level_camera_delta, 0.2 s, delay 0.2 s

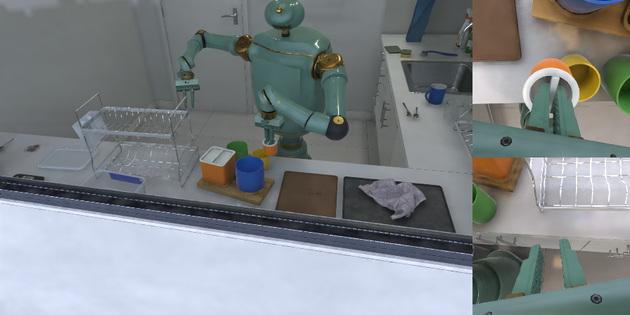R -285 779 1578, 1 81 -58, -100 0 -1, 22. L 84 836 1300, 1 100 -1, -87 1 49, 7. Base. Camera 994, -4 57 82, 100 7 0

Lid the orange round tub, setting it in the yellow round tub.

R500500500500500500500 L466519531501508501493 B500500500
